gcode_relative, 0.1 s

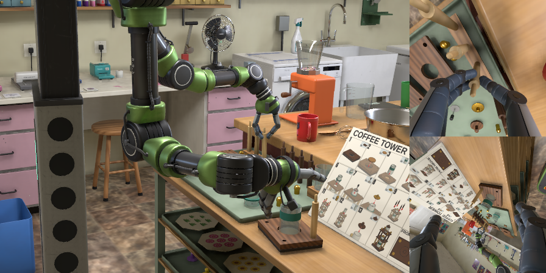R 379 -441 226, 57 54 -62, -81 22 -55, 126, tips 0 -75 146, 12 74 147, -12 74 147. L 664 397 119, -1 0 -100, 91 -42 -1, 5, tips 0 10 144, 12 -10 146, -12 -15 146. Base. Camera -198 -1606 725, 28 92 -27, 96 -29 2

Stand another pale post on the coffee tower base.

T2 G91 G1 X0.1 Y-0.2 Z3.4 A0.0 B0.0 C0.0 S0.0
